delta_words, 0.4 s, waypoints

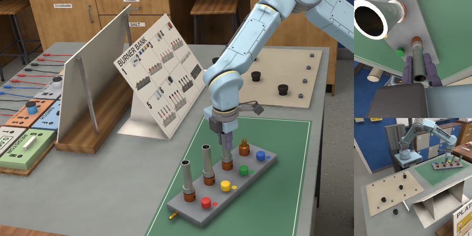R 53 751 1078, 0 100 0, -51 0 86, 21. Base. Camera 860, -6 52 85, 99 11 0

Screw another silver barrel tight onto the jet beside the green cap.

R left 2 cw 18 close 8
